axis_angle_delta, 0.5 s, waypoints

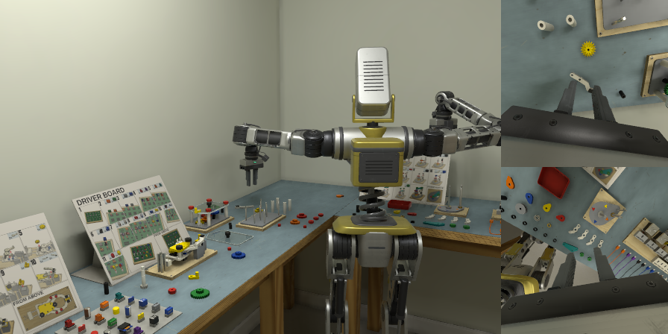R 353 -353 321, 0 0 -100, 38 -92 0, 33. L 428 506 135, 2 2 -100, -69 72 0, 28. Base. Camera -1736 277 629, 98 11 -19, 10 -99 -2

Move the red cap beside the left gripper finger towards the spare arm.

right position: 0.0 0.0 0.0
left position: 2.2 7.5 -4.2; rotation: 0.69 -0.55 0.48 32.4
